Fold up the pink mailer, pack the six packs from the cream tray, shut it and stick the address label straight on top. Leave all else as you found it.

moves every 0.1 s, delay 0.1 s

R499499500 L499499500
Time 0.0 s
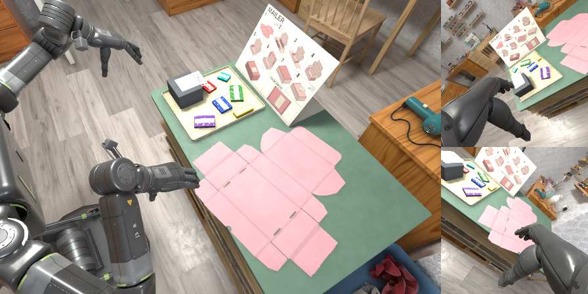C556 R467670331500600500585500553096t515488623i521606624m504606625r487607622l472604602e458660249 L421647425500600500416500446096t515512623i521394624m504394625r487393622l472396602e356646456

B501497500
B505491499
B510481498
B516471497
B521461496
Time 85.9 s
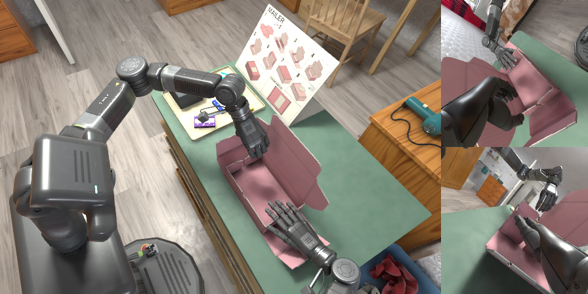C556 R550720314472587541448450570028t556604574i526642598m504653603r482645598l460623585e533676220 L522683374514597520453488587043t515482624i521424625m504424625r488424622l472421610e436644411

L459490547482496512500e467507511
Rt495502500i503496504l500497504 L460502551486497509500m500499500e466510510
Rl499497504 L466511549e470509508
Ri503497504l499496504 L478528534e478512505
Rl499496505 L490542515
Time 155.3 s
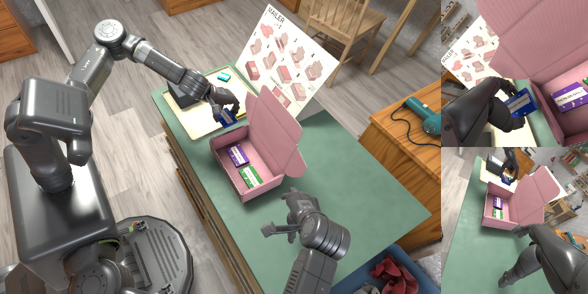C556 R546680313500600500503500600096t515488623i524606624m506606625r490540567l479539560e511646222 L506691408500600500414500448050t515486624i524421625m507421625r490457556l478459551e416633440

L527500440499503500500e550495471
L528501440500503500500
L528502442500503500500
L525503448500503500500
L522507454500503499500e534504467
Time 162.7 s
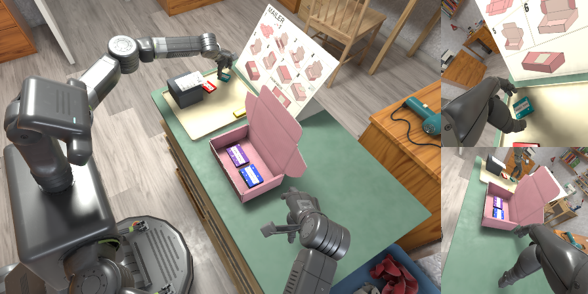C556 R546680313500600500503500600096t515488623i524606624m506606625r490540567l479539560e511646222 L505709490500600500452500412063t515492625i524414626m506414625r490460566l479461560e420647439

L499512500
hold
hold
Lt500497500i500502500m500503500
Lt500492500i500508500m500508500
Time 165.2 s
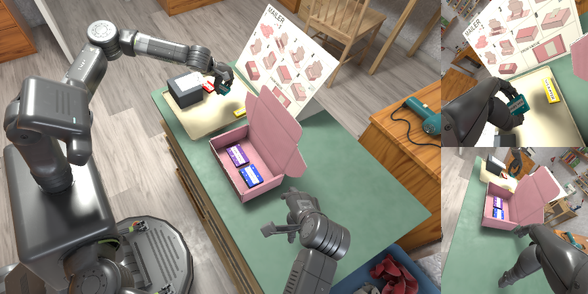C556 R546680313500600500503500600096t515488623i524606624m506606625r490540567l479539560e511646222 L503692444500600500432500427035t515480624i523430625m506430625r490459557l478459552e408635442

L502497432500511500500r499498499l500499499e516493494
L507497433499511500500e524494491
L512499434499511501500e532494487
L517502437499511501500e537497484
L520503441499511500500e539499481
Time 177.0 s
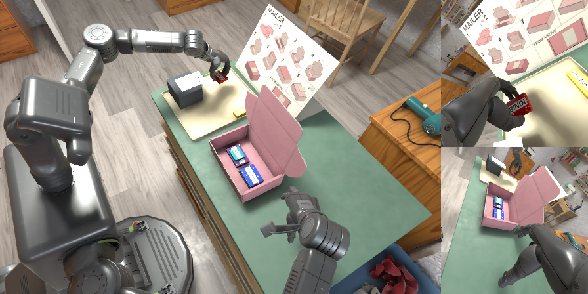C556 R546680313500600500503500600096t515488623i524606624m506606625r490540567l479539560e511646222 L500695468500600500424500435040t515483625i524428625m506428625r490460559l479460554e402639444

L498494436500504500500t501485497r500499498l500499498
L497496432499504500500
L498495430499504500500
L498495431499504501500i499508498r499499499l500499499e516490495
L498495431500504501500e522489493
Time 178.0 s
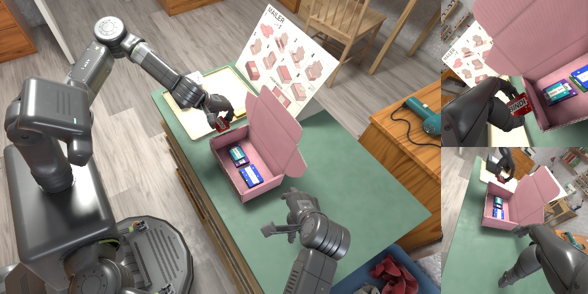C556 R546680313500600500503500600096t515488623i524606624m506606625r490540567l479539560e511646222 L502691400500600500415500447040t515483624i524429625m506428625r490457556l478458551e417630438

L534501444500504500500e554499467
L538503448500504500500e551501464
L539503451499504500500e546502462
L536508455499504499500
L530517459500503499500
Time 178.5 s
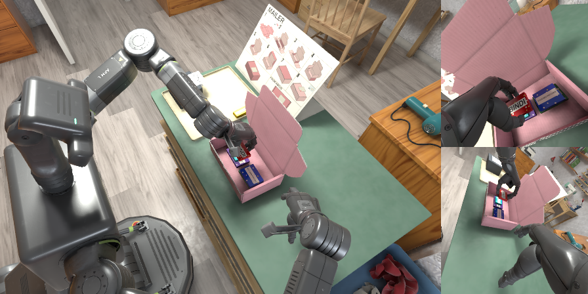C556 R547680313500600500503500600096t515488623i524606624m506606625r490540567l479539560e511646222 L518693375499600500412499452040t515483624i524429625m506428625r490457556l478458551e443628421

L521528468
L510534482500501499500
L502532494e508518493
L498522499
L498510501t501492499i499504499m500504499
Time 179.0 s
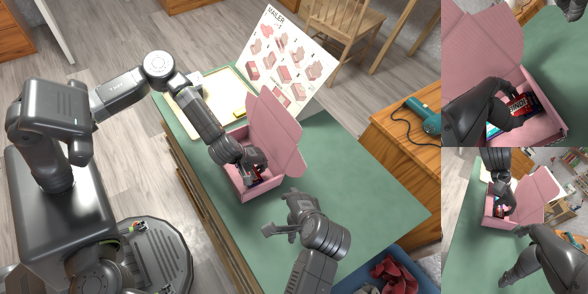C556 R547680313500600500503500600096t515488623i524606624m506606625r490540567l479539560e511646222 L528707361500600500411500455040t515483624i524429625m506428625r490457556l478458551e455638409

Lt501500500i500501500m500501500
Lt500501500i500499500m500499500
Lt500501500i500498500m500498500
Lt500501500i500497500m500497500
Lt500502500i500496501m500496501
Lt500507500i500487501m500488501r500501504l500500502
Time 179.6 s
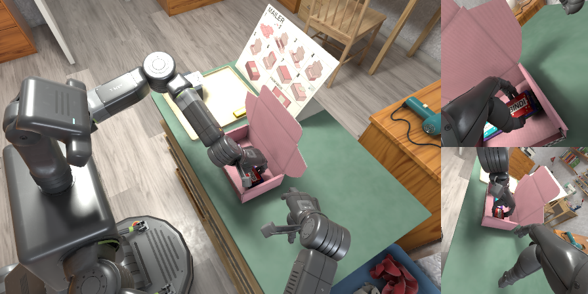C556 R546680313500600500503500600096t515488623i524606624m506606625r490540567l479539560e511646222 L528709361501600500411501455044t515486624i524428625m506426625r490457556l478458551e455639409

Lt500509500i500483500m500484500l500501503
Lt500505500i500483499m500485500r500502507l501502506
Lt500501500i500495500m500490500l500501503
Li500502500m500499500r500499503
Lm500504500r500500502l500500502
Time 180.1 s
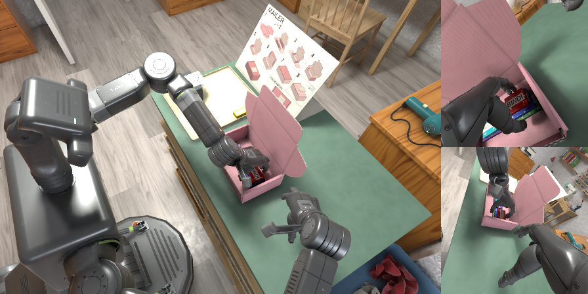C556 R547680313500600500503500600096t515488623i524606624m506606625r490540567l479539560e511646223 L528709362500600500411500455069t515493624i524410625m506408625r490459563l478460556e456639409

Li500503500m500505500r500500502l500500502
Lm500504500
Lr500501501l500500502
Lr500501501
hold
L499499500l501501501
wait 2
L498499501
hold
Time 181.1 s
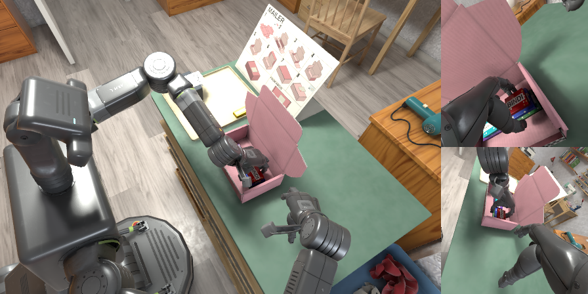C556 R546680313500600500503500600096t515488623i524606624m506606625r490540567l479539560e511646222 L528709362500600500411500455064t515493624i524414625m506414625r490460566l479461560e456639409

hold
hold
L499477501
L499454502e494475502
L499436503500501500500e491466502
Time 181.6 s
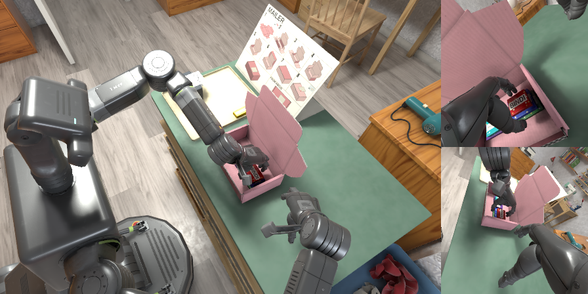C556 R547680313500600500503500600096t515488623i524606624m506606625r490540567l479539560e511646222 L528704362500600500411500455064t515493624i524414625m506414625r490460566l479461560e455638410

L498432504e490467501
L498432507500502500500e487469503
L497435512500503500500t500497500i500503500m500503500e485472505
L493447523500507500500t500492500i500509500m500508500e480481515
L490458535500513500500t500488500i500512500m500512500e472491526
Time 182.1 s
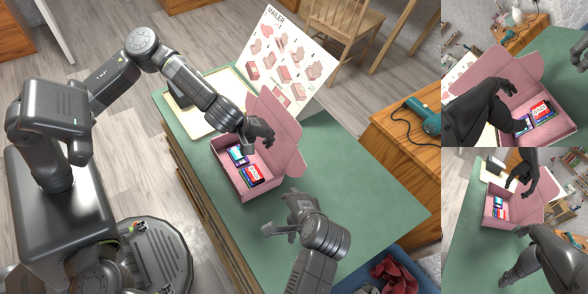C556 R546680313500600500503500600096t515488623i524606624m506606625r490540567l479539560e511646222 L527671366500600500409500458060t515491624i524416625m506416625r490460566l479461560e448621412

L486472549500520500500t500489500i500512500m500512500e463504539
L484482560499524500500t500490500i500512500m500512500e458511542
L482490566499526500500t500490500i500512500m500512500
L483492568500526500500t500490500i500512500m500512500
L487495567501526500500t500489500i500505500m500505500
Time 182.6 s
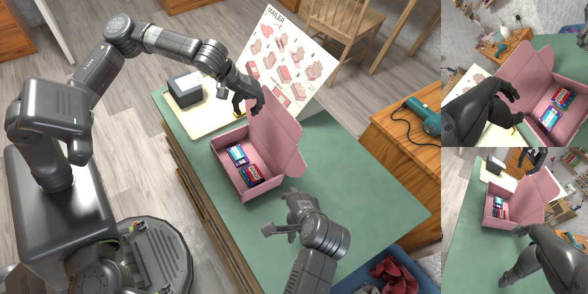C556 R546680313500600500503500600096t515488623i524606624m506606625r490540567l479539560e511646222 L520660393500600499400500495024t515475625i524435626m506435625r490460566l479461560e429623430

L493497567500526500500t500496500i500504500m500505500
L502500565500525500500t500496500i500502500
L510504562501524500500t500498499m500502499
L513515553501521500500t500499500m500501500
L512527541501518500500t500497499i500502499m500501499
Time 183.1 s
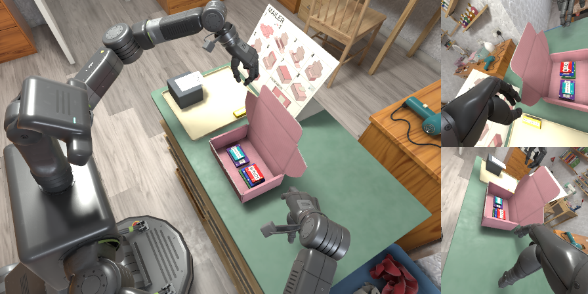C556 R546680313500600500504500600096t515488623i524606624m506606625r490540567l479539560e511646222 L520660427500600500407500537010t516466624i524441626m506442625r490460566l479461560e424634436

L507537528501511499500t500493498i499504499m500504499r500499498l500500498e517516494
L503542517501505499500t500499500i500501500m500500501r500499500l500499500
L500548510t500496499i499502500m500501500r500500499l500500499
L499553505500501500500t499502502i500498501m500498501r500500501l500500501
L499556504500501500500t499502501
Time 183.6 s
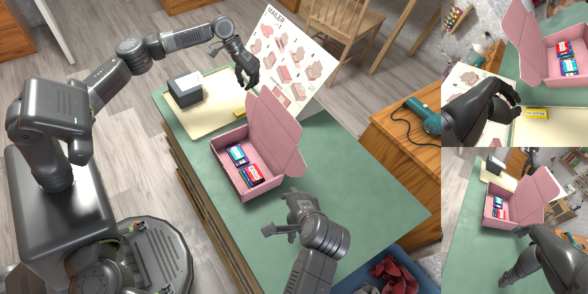C556 R546680313500600500503500600096t515488623i524606624m506606625r490540567l479539560e511646222 L523682438500600500413500550003t516462623i523444625m506443625r490460565l479461559e430643434

L499554503500501500500e500525499
L498538502t500501500
L498516501
hold
hold
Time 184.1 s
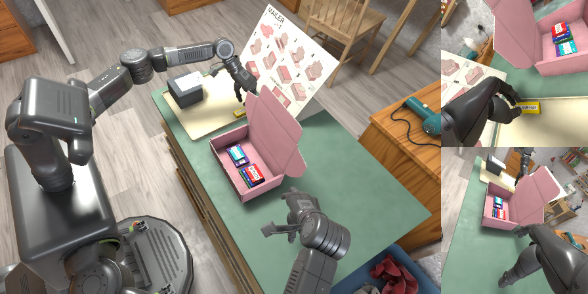C556 R546680313500600500503500600096t515488623i524606624m506606625r490540567l479539560e511646222 L523701439500600500414500551007t515465625i523442626m506442625r490459566l479461560e430654434

hold
L499509499
L499519499
L499523500500501500500
L499519500
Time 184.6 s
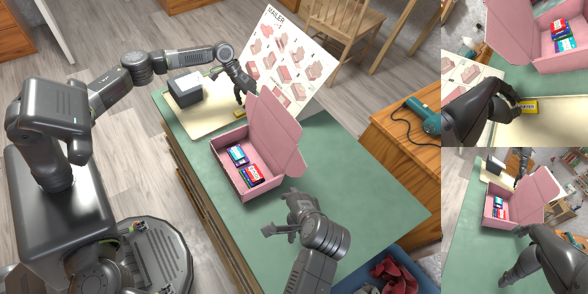C556 R546680313500600500503500600096t515488623i524606624m506606625r490540567l479539560e511646222 L523706439499600500414500551007t515465625i523442626m506442625r490459566l479461560e430656434

L499515500
L499511499
L499505500
L497505500501500500500m500499500
L490505503i501498500
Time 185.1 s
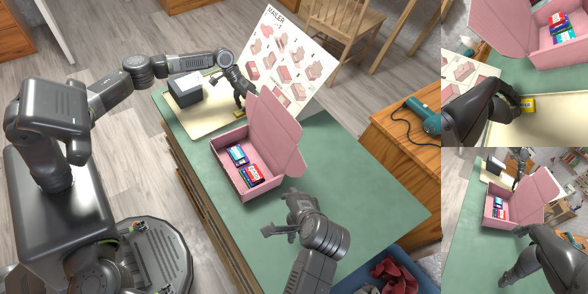C556 R546680312500600500503500600096t515488623i524606624m506606625r490540567l479539560e511646222 L524711439500600500414501552007t515465625i523443625m506443625r490459566l479461560e430659433

L481505506
L475505509i501498500
L473505509e476499512
L473505509
L475504508i500502500
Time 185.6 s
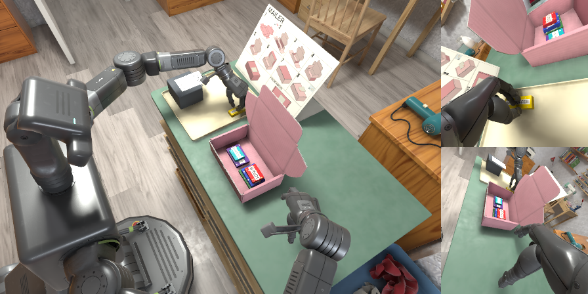C556 R546680313500600500503500600096t515488623i524606624m506606625r490540567l479539560e511646222 L515711441501600500414501551010t515465625i524439626m506442625r490459566l479461560e422659438

L482498505
L491492503500501501500t500503500i499501499m500497500
L498490500500507501500t500508500i500493499m500492500
L502490499500513500500t500514500i499487500m500487500
L503492498500516500500t500517500i500483500m500484500
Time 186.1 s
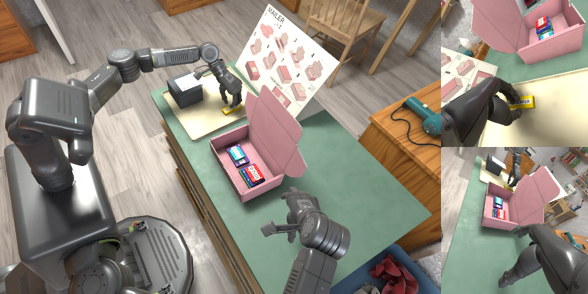C556 R546680313500600500503500600096t515488623i524606624m506606625r490540567l479539560e511646222 L510708443500600500418500557018t515470625i524436625m506436625r490459566l479461560e416658440

L503492498500516500500t500516500i500485500m500484500
L503493499500517500500m500490500
L503493499500517500500
L502494499500517500500
L502494498500515500500
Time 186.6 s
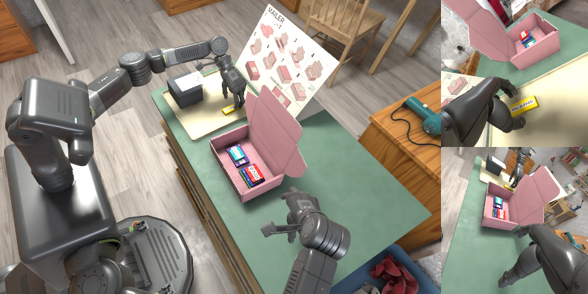C556 R546680313500600500503500600096t515488623i524606624m506606625r490540567l479539560e511646222 L512705443500600500438500578054t515488625i524419625m506419625r490459566l479461560e427657435

L501496499500510500500
L500497499
hold
hold
hold
L499511498
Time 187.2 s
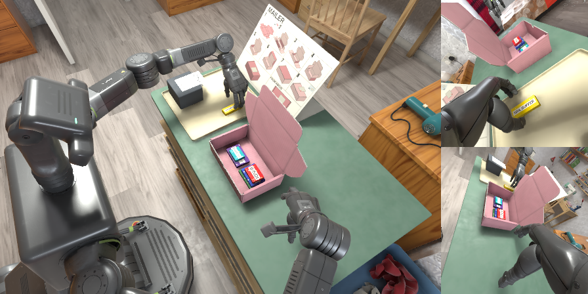C556 R546680313500600500503500600096t515488623i524606624m506606625r490540567l479539560e511646222 L513704443500600500448500585054t515488625i524419625m506419625r490459566l479461560e435656431

L499522497501501500500
L499527498
L499521499
L498512499
L498504500
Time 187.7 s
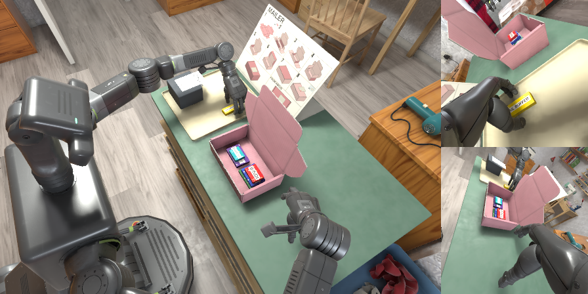C556 R546680313500600500503500600096t515488623i524606624m506606625r490540567l479539560e511646222 L513713442500600500449500586054t515488625i524419625m506419625r490459566l479461560e435660430

hold
Lt500496500i500503500m500503500
Lt500490500i500509500m500509500
Lt500487500i500512500m500512500
Lt500488500i500512500m500512500
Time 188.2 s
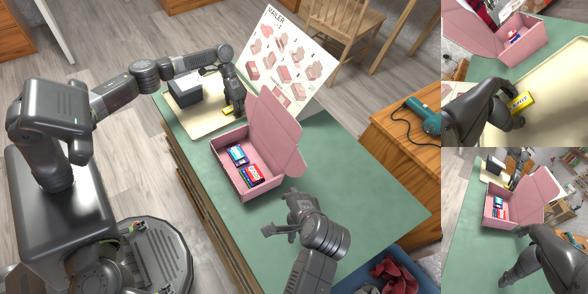C556 R546680313500600500503500600096t515488623i524606624m506606625r490540567l479539560e511646222 L513715442500600501448500586047t515484625i524422625m506421625r490459566l479461560e435661430

Lt500489500i500511500m500511500
Lt501496499i499502500m500502500
Lt501490497i499502499m500502498r500500497l500500498
Lt502486495i499504498m500504497l501500497
Lr500500497
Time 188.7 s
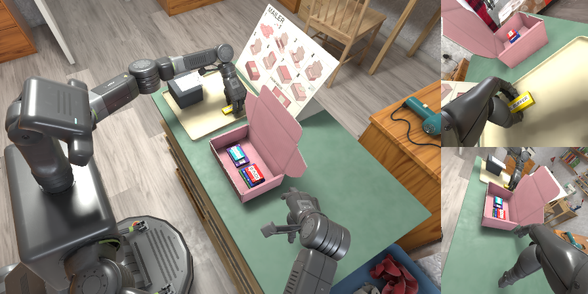C556 R546680313500600500503500600096t515488623i524606624m506606625r490540567l479539560e511646222 L513715442500600501448499586027t515475625i524433626m506432626r490459566l479461560e435661430

Lt501488497i499508498m499507498r500500497l501499497
hold
Lr500500497l500500498
L498499499r500500497l500500498
hold
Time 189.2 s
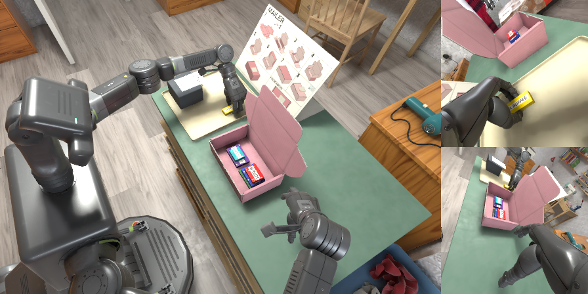C556 R546680313500600500503500600096t515488623i524606624m506606625r490540567l479539560e511646222 L513715442500600501448500586025t515473624i524433625m506433625r490460561l479460555e435661430

Lt501487497r500499497l500499498
hold
hold
L499479498500499500500r499499499l500499499e500487502
L498459496500498500500e494479507
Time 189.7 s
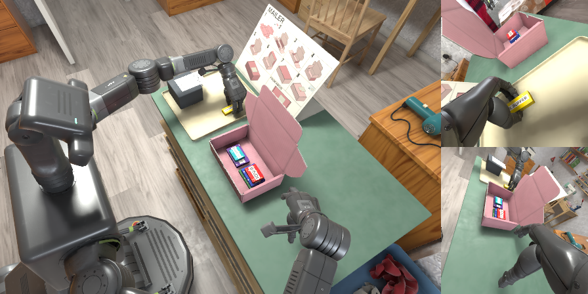C556 R546680313500600500503500600096t515488623i524606624m506606625r490540567l479539560e511646222 L513715442500600501448500586025t515473624i524433625m506433625r491459557l479459552e435661430

L493451490500494500500e479479516
L486460483499490500500e467487522
L481468479500486500500
L477478474500481500500
L473487470499478500500
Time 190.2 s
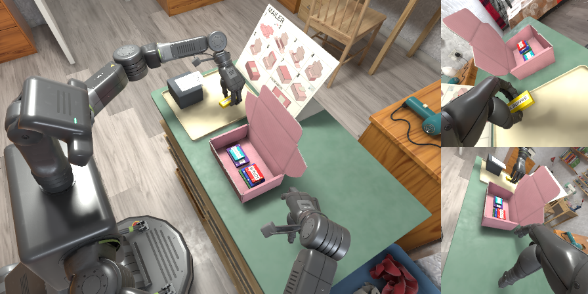C556 R546680313500600500503500600096t515488623i524606624m506606625r490540567l479539560e511646222 L509696436500600501438499578025t515473624i524433625m506433625r490458556l478458552e422653439

L476492464499475500500
L484494458499471500500
L494495453499468500500
L506498453499466500500t500487497r500499499l500500499
L515499455499466500500
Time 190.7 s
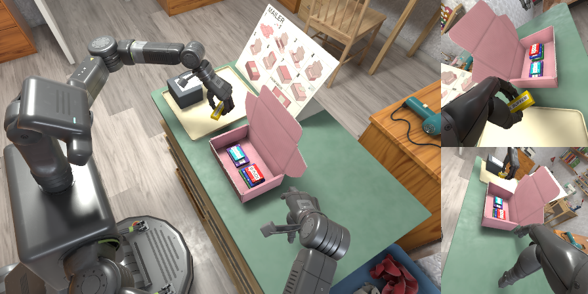C556 R546680313500600500503500600096t515488623i524606624m506606625r490540567l479539560e511646222 L499692417499600501409499541025t515473624i524433625m506433625r490458556l478458552e403649445

L521502455500464500500e541506489
L526502453500460499500e556512481
L529508451500460499500
L527515455500465499500
L519526465500475500500
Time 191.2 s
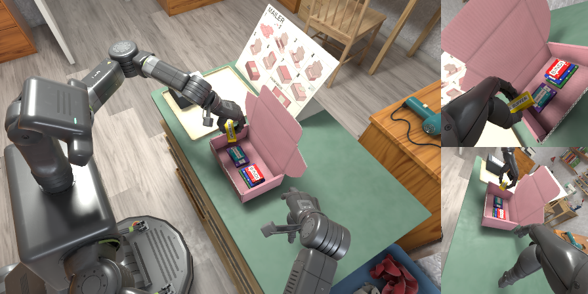C556 R546680313500600500503500600096t515488623i524606624m506606625r490540567l479539560e511646222 L511693394500600500402500478025t514473624i524433625m506433625r490457556l478458551e424651438

L508535481500486500500
L501532495
L498523500
L498511500t500493498i500503499m500503499
Lt500499500i500500501m500501500
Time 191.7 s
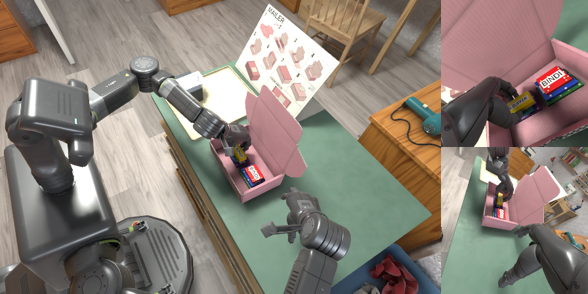C556 R546680313500600500503500600096t515488623i524606624m506606625r490540567l479539560e511646222 L516708384499600500411499455025t514473624i524433625m506433625r490457556l478458551e437658429

L499502500500500500500t500501500i500499500m500499500
Lt500501500i500498500m500498500e501497499
Lt500502500i500498499m500497500
L498501500t500502500i500497500m500496501
Lt501510500i500491500m500491501r500501504l500501503
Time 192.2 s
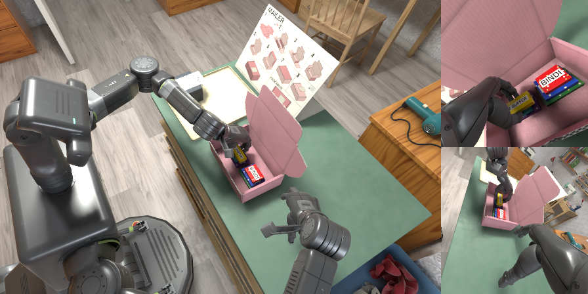C556 R546680313500600500503500600096t515488623i524606624m506606625r490540567l479539560e511646222 L516708384500600500411500455029t514475624i524431625m506431624r490457556l478458551e437658429

Lt502513501i500491501m500491501r500501503
Lt502513500r500502507l501502506
Lt502509500r500501504l501500504
Lt500501500
Lt500497500r500500502l500500502
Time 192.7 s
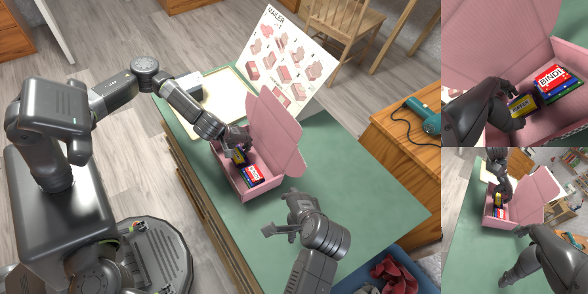C556 R547680313500600500503500600096t515488623i524606624m506606625r490540567l479539560e511646222 L516709384500600500411500455051t515488624i524422626m506422625r490459561l478460555e437658429

Lr500500502
Lt500497500r500500502
Lr500500502l501500501
hold
hold
Ll500501501
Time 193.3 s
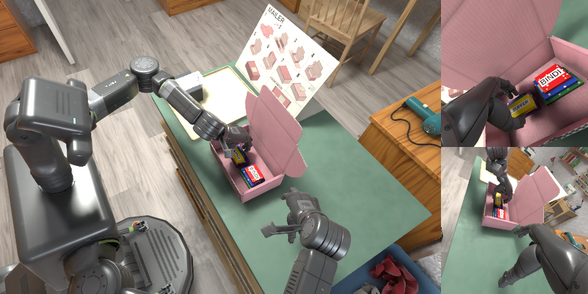C556 R546680313500600500503500600096t515488623i524606624m506606625r490540567l479539560e511646222 L516709384500600500411500455049t516486624i524422626m506421625r490460566l479461560e437658429

hold
L499498501
Lm501500500
hold
L499499501
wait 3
R495474511501510499500t500505501i500491501m500494500 L498482500
R491450522502519499500t500511501i500485501m500489500e505478511 L497466501t499497500i500503500m500503500
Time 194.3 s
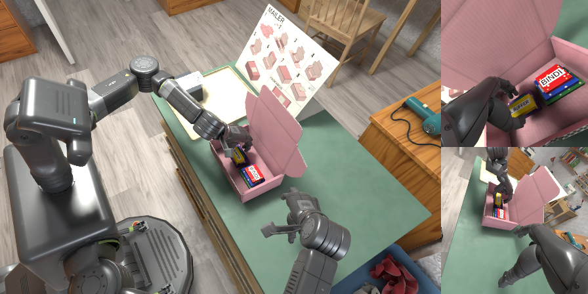C556 R546680313500600500504500600096t515488623i524605624m506606625r490540567l479539560e511646222 L516709384500600500411500455049t516486624i524422626m507421625r490460566l479461560e437658429

R488436530503524499500t500511501i500486501m500488500 L490459508t500495500
R489441531502524499500t500513500i500488500m500488500 L482468515501501500500t501482497i499510499m499509498r500500498l500499498
R492449536503524499500t500512500i500488500m500488500 L480479517502511499500t500498500i500502500m500502500r500500501l501500500
R494457543502524499500t500512500i500489500m500488500 L481489515503523498500i500499500m500499500r500500501
R497468551502524499500t500512500i500488500m500488500e510468549 L484496512505535497500l500500501e461499520
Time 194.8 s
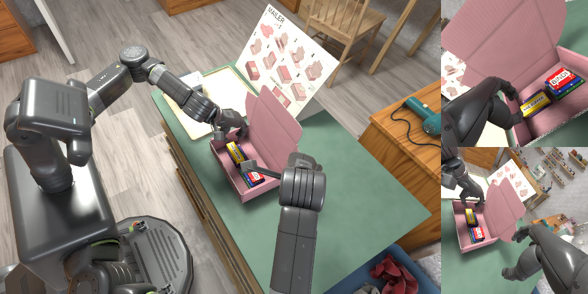C556 R542652329502600504544495589062t515507624i524582625m506586625r490540567l479539560e515633232 L510693390501600502407502464034t516476624i523428625m506427625r490460565l479461559e430651434

R499476558501524498500t500511500i500495500m500488500e508467557 L488499508506543496500e461499518
R500483561501524498500t500509500i500495500m500495500e504470563 L490500506506546495500
R501487562501523499500t500503500m500495500 L490501506506546495500
R502489561502522499500t500503500m500498500 L491501506506544495500
R502491559502521498500t500506499i500496499m500495499r500500499l500500499 L492502505506543496500
